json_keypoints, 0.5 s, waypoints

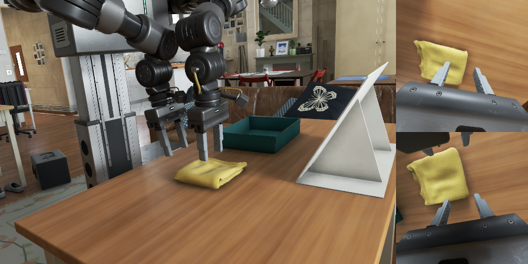R 394 -55 99, 16 9 -98, 19 -98 -6, 56. L 504 -31 101, -7 5 -100, 18 -98 -6, 56. Base. Camera 1032 -541 338, -72 65 -24, 68 73 -8
{"right": {"points": [374.6, -65.9, 216.6, 386.9, -17.4, 101.0, 401.4, -92.2, 96.4]}, "left": {"points": [512.4, -37.3, 220.8, 511.2, -68.2, 98.8, 497.5, 6.0, 103.6]}, "base": [0.0, 0.0, 0.000]}

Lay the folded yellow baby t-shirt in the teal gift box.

{"right": {"points": [379.5, -83.0, 204.4, 391.0, -33.0, 89.4, 405.5, -107.8, 83.7]}, "left": {"points": [514.9, -54.9, 208.5, 513.4, -84.2, 86.1, 499.7, -10.1, 91.9]}, "base": [0.0, 0.1, 0.000]}
